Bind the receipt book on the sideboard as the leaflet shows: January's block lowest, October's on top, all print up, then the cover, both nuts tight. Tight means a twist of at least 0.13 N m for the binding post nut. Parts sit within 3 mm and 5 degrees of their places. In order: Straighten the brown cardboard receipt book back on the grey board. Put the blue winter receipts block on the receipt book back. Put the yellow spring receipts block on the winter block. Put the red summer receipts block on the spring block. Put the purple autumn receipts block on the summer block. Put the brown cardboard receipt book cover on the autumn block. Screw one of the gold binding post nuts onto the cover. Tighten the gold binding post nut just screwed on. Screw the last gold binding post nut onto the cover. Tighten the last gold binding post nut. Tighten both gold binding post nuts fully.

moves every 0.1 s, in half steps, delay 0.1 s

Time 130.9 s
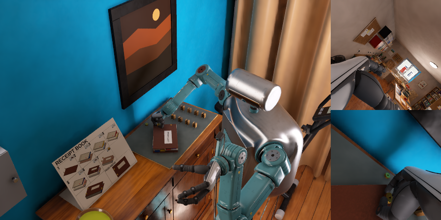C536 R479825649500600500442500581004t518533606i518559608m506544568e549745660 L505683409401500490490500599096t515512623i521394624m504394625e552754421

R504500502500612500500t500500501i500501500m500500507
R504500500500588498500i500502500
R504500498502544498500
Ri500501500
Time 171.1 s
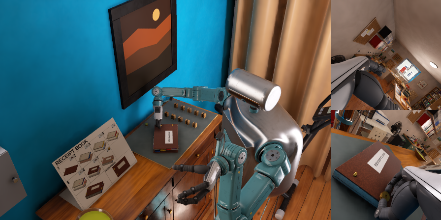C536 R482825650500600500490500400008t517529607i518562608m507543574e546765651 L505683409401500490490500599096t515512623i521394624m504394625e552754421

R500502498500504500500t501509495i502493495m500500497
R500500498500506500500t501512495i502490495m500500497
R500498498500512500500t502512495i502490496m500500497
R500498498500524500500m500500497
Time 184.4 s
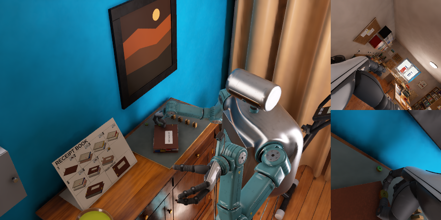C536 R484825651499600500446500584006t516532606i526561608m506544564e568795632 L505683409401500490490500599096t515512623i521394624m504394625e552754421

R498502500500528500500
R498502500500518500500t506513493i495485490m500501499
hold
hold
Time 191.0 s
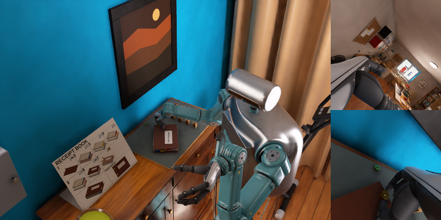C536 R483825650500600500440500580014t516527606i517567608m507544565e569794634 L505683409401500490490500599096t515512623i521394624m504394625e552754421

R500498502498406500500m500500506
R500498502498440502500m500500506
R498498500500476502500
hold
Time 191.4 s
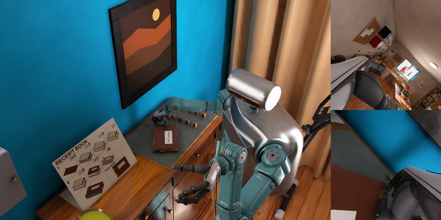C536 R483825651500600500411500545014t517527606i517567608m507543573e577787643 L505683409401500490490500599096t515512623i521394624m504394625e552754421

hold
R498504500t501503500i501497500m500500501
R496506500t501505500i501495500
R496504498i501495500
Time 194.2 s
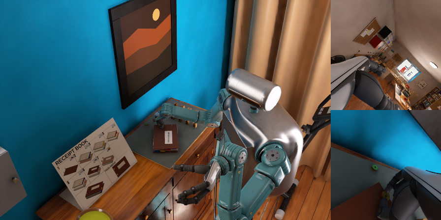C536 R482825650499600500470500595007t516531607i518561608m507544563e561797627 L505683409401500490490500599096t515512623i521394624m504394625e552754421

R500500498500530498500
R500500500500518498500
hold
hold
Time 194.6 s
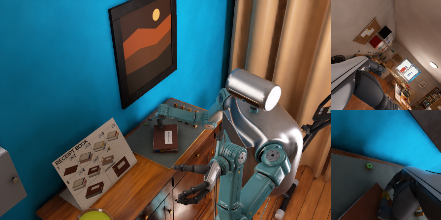C536 R482825650500600500483500599007t515531607i518562608m507544563e557797626 L505683409401500490490500599096t515512623i521394624m504394625e552754421

hold
Rt504512495i502488494
Rt502504498i501496498
Rt500499500i500501500
Rt500498500
Rt500497500i500502500
Rt500497500i500503500
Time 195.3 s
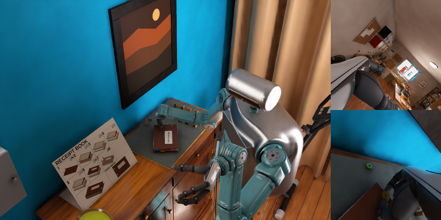C536 R482825650500600500484500599010t515529607i518563609m507544563e557796626 L505683409401500490490500599096t515512623i521394624m504394625e552754421

Rt499495501i499505500
Rt499497500i499504500
Rt501499499m500499505
Rt502501499m500500506
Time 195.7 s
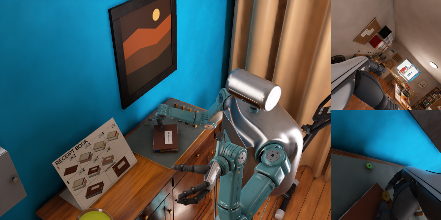C536 R482825650500600500484500599016t515525607i518568609m507544564e557796626 L505683409401500490490500599096t515512623i521394624m504394625e552754421

Ri500500499m500501507
Rm500500506
Rm500499505
Rt501500500
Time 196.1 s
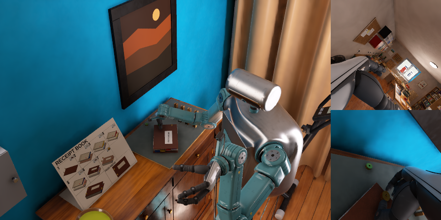C536 R482825650500600500484500599014t516526606i518567608m507544572e557796626 L505683409401500490490500599096t515512623i521394624m504394625e552754421

hold
Rt500497500i499503500m500500501
R500494500500496500500t500495500i499505500
R500484500500492500500
R500472500500484500500
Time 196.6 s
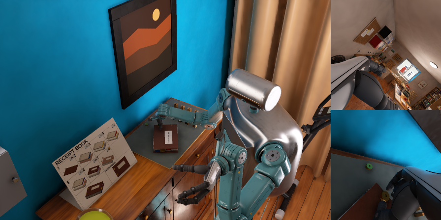C536 R482824650500600500481500598020t517522606i517572608m507543574e558796626 L505683409401500490490500599096t515512623i521394624m504394625e552754421

R498468502500474500500
R483474512500458500500
R464484522500444500500
R448496533498434500500
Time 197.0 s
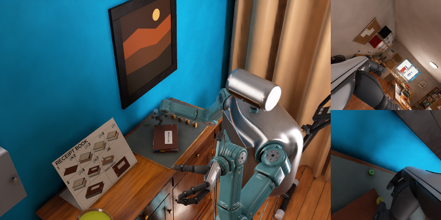C536 R479819652500600500454500589021t517522606i517572608m507543574e560793633 L505683409401500490490500599096t515512623i521394624m504394625e552754421

R442506538498428500500
R440512540500428502500
R442518538500430502500
R448518535500440502500
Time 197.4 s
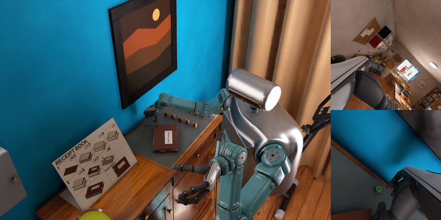C536 R466821660501600500416501554021t517522606i517572608m507543574e558785641 L505683409401500490490500599096t515512623i521394624m504394625e552754421

R457516532500452502500
R474514519500472502500
R491512507
R500508500
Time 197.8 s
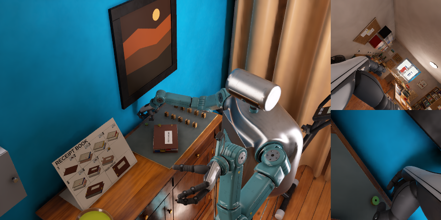C536 R460824665501600500406500534021t517522606i517572608m507543574e554781644 L505683409401500490490500599096t515512623i521394624m504394625e552754421

hold
hold
hold
R500516500t500501500i500499500
R500532500t500504499i501496499m500500499
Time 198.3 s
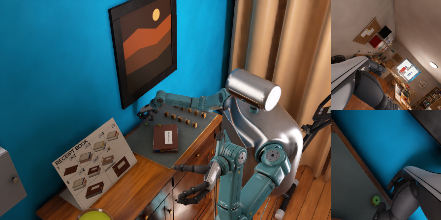C536 R460825665500600500406500534021t517522606i517572608m507543574e554781644 L505683409401500490490500599096t515512623i521394624m504394625e552754421

R500538500t500502500i500498500m499500500
R500536500t500503499i500497499
R500530500t500506499i501494498m500500498
R500522500t500499500i500499500m500500501
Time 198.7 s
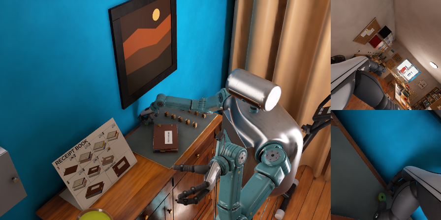C536 R461832665501600500406500534017t517525606i517569607m506543574e554783642 L505683409401500490490500599096t515512623i521394624m504394625e552754421

R500512500t500502500i500497500m500500499
Rt500498501i499503502m500500502
hold
hold
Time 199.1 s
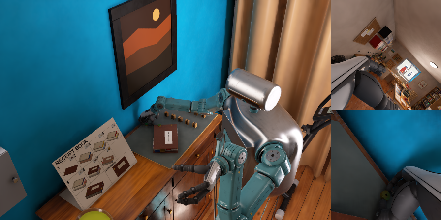C536 R461834665500600500406500534015t517525606i517569608m506543574e554784641 L505683409401500490490500599096t515512623i521394624m504394625e552754421

Ri500501500
Rt500502500i500497500
Rt501505500i501495500
hold
Ri501495500
Rt500502500i500496500
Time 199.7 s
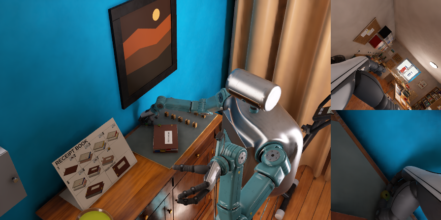C536 R460834665500600500406500534009t518529606i518565608m506543575e554784641 L505683409401500490490500599096t515512623i521394624m504394625e552754421

hold
Rt499499499i500497499m500500499
Rt500505497i501492496m500500497
Rt501511494i502488493
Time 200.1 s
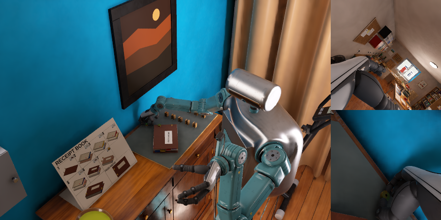C536 R460834665500600500406500534008t517529606i518562608m506543574e554784641 L505683409401500490490500599096t515512623i521394624m504394625e552754421

Rt501511495i502490494m500500497
Rt501511496i502489495m500500497
Rt501510496i502489495m500500497
R500498500t501508497i502490496m500500497
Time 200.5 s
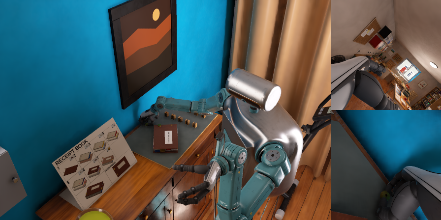C536 R460834665500600500406500534006t518531606i518562608m506543570e554784641 L505683409401500490490500599096t515512623i521394624m504394625e552754421

R500494500i502491496m500500497
R500488500t500506497i501492496m500500497
R500476500t500505497i501493496m500500497
R502468498500498500500t500504498i501494497m500500497
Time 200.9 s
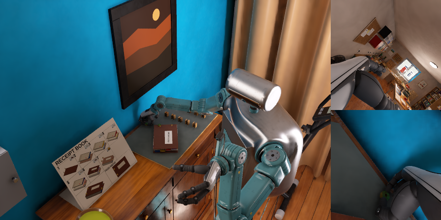C536 R460833665500600500406500534006t518531606i518562608m506543566e554783642 L505683409401500490490500599096t515512623i521394624m504394625e552754421

R511470495500488502500
R523476492502478504500t500503498m500501498
R531478487502466504500i501495497
R538480486502456502500
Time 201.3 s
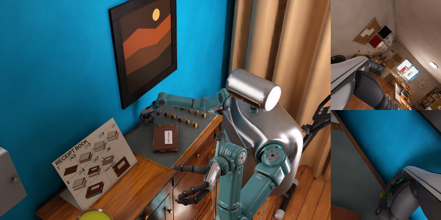C536 R464827663498600501403498523007t518531606i518562608m506544564e560781646 L505683409401500490490500599096t515512623i521394624m504394625e552754421

R540478486502446502500m500501499
R540478484502438502500
R540478484502432500500
R542480484500428500500i501494497
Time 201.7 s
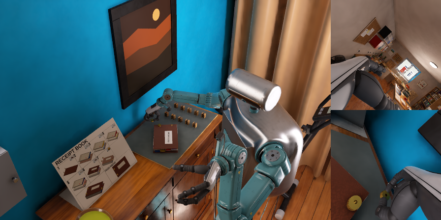C536 R472822660496600502402496482007t518531606i518562608m506545562e567776652 L505683409401500490490500599096t515512623i521394624m504394625e552754421

R544480486500426500500
R544482486500422498500
R544484484502420498500
R542486484502418498500
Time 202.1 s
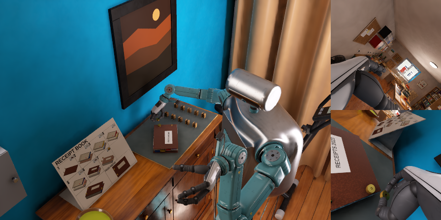C536 R481818657495600501425497433007t518531606i518562608m506545562e566771655 L505683409401500490490500599096t515512623i521394624m504394625e552754421

R542490484500420496500
R542490486500420496500
R542494486502422496500
R539496488502426496500
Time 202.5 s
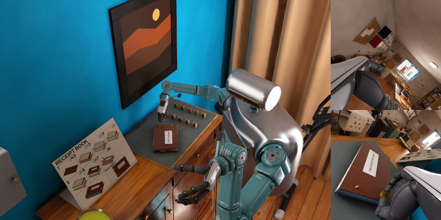C536 R490816653496600500475499403007t518531606i518562608m506545562e560766656 L505683409401500490490500599096t515512623i521394624m504394625e552754421

R537496488500430496500
R533498489500434496500e478476504
R529500491502442496500e481466510
R525502492500450496500e485464509
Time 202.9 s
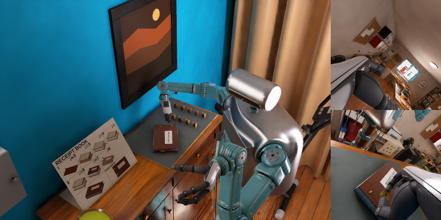C536 R497815651498600500524500403007t518531606i518562608m506545562e555760658 L505683409401500490490500599096t515512623i521394624m504394625e552754421

R521502492500460496500e485478505
R517504496500470496500e490486501
R508508497500482498500e496492500
R502506500e496490502
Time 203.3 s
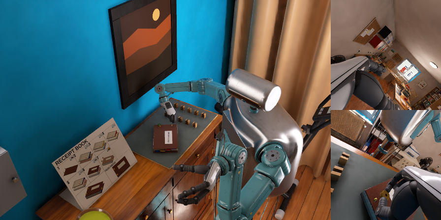C536 R501816649500600500550500413007t518531606i518562608m506545562e553757658 L505683409401500490490500599096t515512623i521394624m504394625e552754421

R500506500e502496500
R500502500
hold
hold
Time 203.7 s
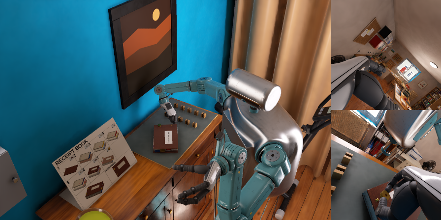C536 R502817649500600500551500414007t518531606i518562608m506545562e553756658 L505683409401500490490500599096t515512623i521394624m504394625e552754421

R498512498
R498522496
R498526498
R500524500
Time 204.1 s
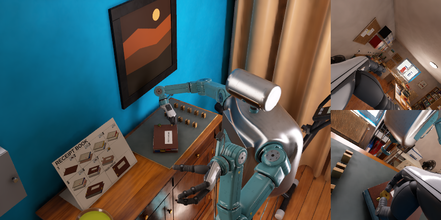C536 R501821649500600500551500414007t518531606i518562608m506545562e552758657 L505683409401500490490500599096t515512623i521394624m504394625e552754421

R500520500
R500516500
R500512500
R500510500500502500500
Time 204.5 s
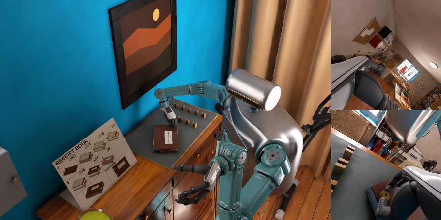C536 R501824649500600500550500414007t518531606i518562608m506545562e552761656 L505683409401500490490500599096t515512623i521394624m504394625e552754421

R500506500500506500500
R500504500500516500500
R500504500500542500500t499503498i501493497
R502504502500570500500t499504498
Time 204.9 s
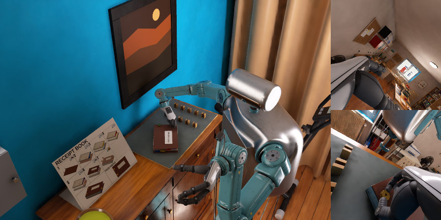C536 R501825649500600500537500407007t518531606i518562608m506545562e554760657 L505683409401500490490500599096t515512623i521394624m504394625e552754421

R502504502500584500500
R502504500500586500500
R502504500500586500500
R504504500500596500500
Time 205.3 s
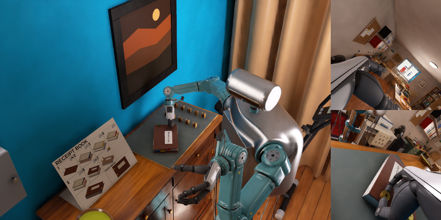C536 R501825649500600500477500403007t518531606i518562608m506545562e569758662 L505683409401500490490500599096t515512623i521394624m504394625e552754421

R504504502500606500500
R506502503500612500500
R506502501500612500500e596550464
R506502501500610500500e583584440
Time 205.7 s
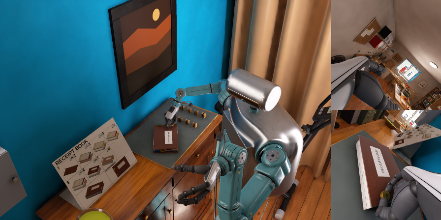C536 R502825650501600500415501447007t517531606i518562608m506545562e590764658 L505683409401500490490500599096t515512623i521394624m504394625e552754421

R506504501500610500500e561588432
R506504499500610500500
R506502497500612502500e514586423
R506502497500612502500
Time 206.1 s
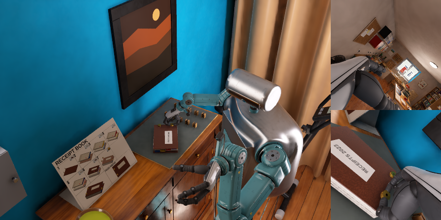C536 R502825650500600500403500524007t517532606i518563608m506545562e598782644 L505683409401500490490500599096t515512623i521394624m504394625e552754421

R506502497500614500500
R504502496500614500500
R505502494500612500500
R505500494500580500500
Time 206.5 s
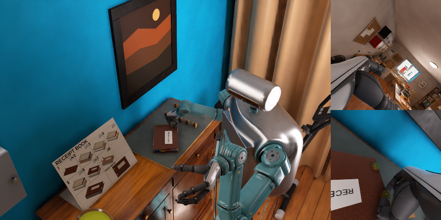C536 R503825650499600500451500587007t518532606i518563608m506545562e586798627 L505683409401500490490500599096t515512623i521394624m504394625e552754421

R503500494500538498500
hold
hold
R500500498500496500500t500503499
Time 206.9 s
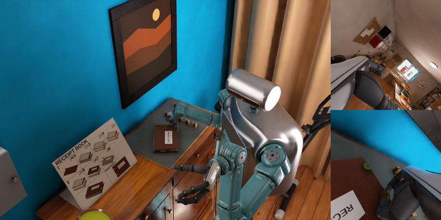C536 R503825650500600500466500594007t518532606i518563608m506545562e581800624 L505683409401500490490500599096t515512623i521394624m504394625e552754421

R498500500500488500500t500501500i501496499
R498498500500472500500t500499500i500501500
R498500500500454500500
R498500502500426500500t500498500i500502500e561458552
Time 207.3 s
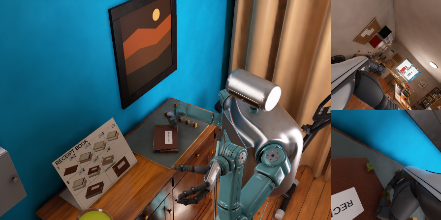C536 R502825649500600500448500585009t518531606i518564608m506545562e586798627 L505683409401500490490500599096t515512623i521394624m504394625e552754421

R500500502500400500500t500497500i500502500
R500498502500388500500t499496501i499504500
R500498502498388502500t499497500
R498500500498390502500m500499505
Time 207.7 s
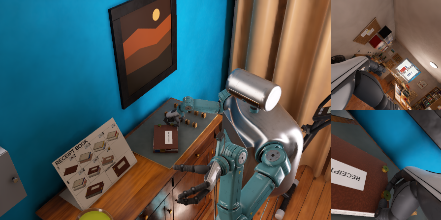C536 R503825650501600500403501526014t517527607i517567608m506545562e598783643 L505683409401500490490500599096t515512623i521394624m504394625e552754421

R496500500498390502500m500498507e487412573
R496498502498392500500i500500499m500499508
R498498502498392502500m500500506
R498498500498390502500
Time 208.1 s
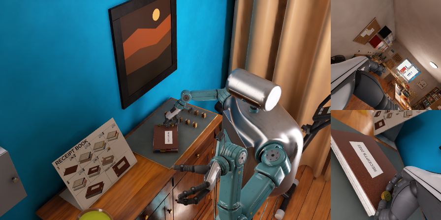C536 R502825649501600500414501449014t517526606i517568608m506543571e591767656 L505683409401500490490500599096t515512623i521394624m504394625e552754421

R496498498498388502500m500500503
R496498498500386500500
R498500498500386500500
R500498500500390500500m500500501
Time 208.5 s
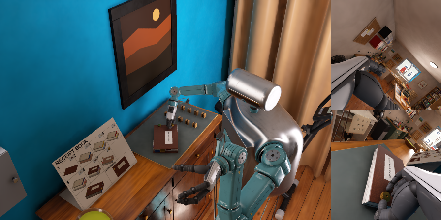C536 R502825649500600500479500402014t517526606i517568608m506543573e570762660 L505683409401500490490500599096t515512623i521394624m504394625e552754421

R502498500500394500500
R500496502502422500500
R500498500502464498500
hold
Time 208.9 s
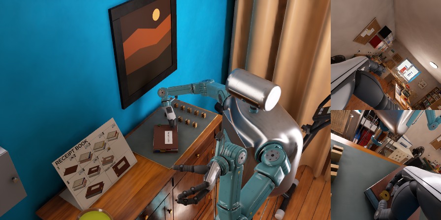C536 R502825649500600500533500406014t517526606i517568608m506543574e556760658 L505683409401500490490500599096t515512623i521394624m504394625e552754421

R500502500500500500500
R500500500
hold
hold
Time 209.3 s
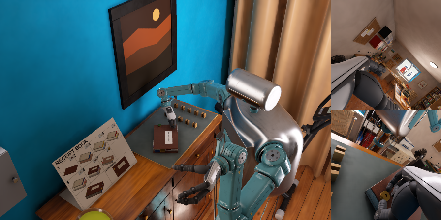C536 R502825649500600500534500406014t517526606i517568608m506543574e556760658 L505683409401500490490500599096t515512623i521394624m504394625e552754421

Rt501505500i501495500
R500502498
hold
R500500498500502500500t500498500i499500500
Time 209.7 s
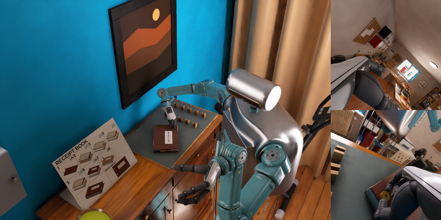C536 R502825649500600500533500406009t517529606i518563608m506543574e556760658 L505683409401500490490500599096t515512623i521394624m504394625e552754421

Rt500502498i500497498m500500499
R502500498500504500500t500508496i501492496m500500497
R500500500500512500500t501514494i502487493
R500500500500520500500i502490495m500500497
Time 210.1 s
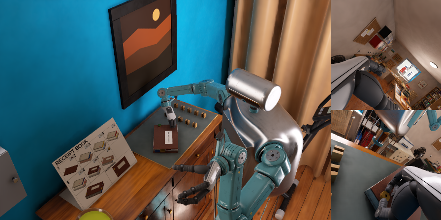C536 R502825649500600500529500404007t517530606i518561606m506543572e557760658 L505683409401500490490500599096t515512623i521394624m504394625e552754421

R500500498500542500500t502512495i502490496m500500497
R500502498500572500500m500500497
R502502498500592500500t501511495i502491496m500500497
R502502498500600500500t500510495m500500497
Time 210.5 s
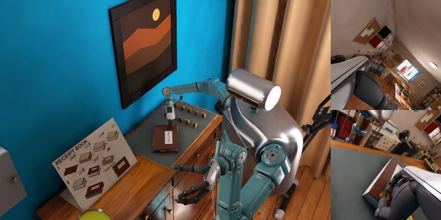C536 R501825649500600500483500401007t518530606i519561607m506543568e569759661 L505683409401500490490500599096t515512623i521394624m504394625e552754421

R504504500500604500500t501509496i501492497m500500497
R504504498500604500500i501493497m500500497
R504504498500604500500t501508496m500500497
R504502498498604500500t501507496i501493497m500501498e579528474
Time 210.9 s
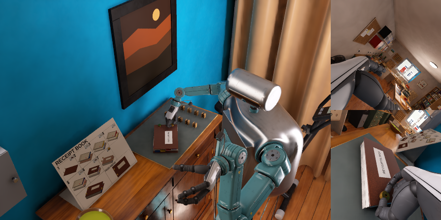C536 R502825650501600501421501439007t517531606i519562607m506544564e588764658 L505683409401500490490500599096t515512623i521394624m504394625e552754421

R504502498500602502500i500494497e567552457
R504502496500602500500t501506497m500501499
R502502496500604500500e526578438
R502502496500604502500t501505498
